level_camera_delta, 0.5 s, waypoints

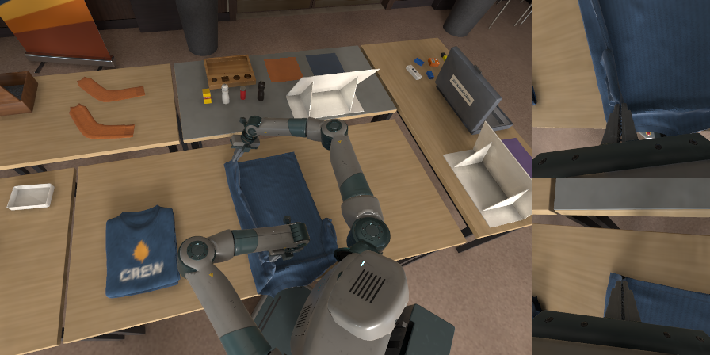R -71 1188 788, -34 94 -3, 91 34 24, 3. L 109 1161 291, -24 97 -6, 94 24 23, 3. Base. Camera 1253, 6 86 50, 100 -7 0

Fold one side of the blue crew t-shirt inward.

R514529504497499510498 L522549505498501507497 B500500500
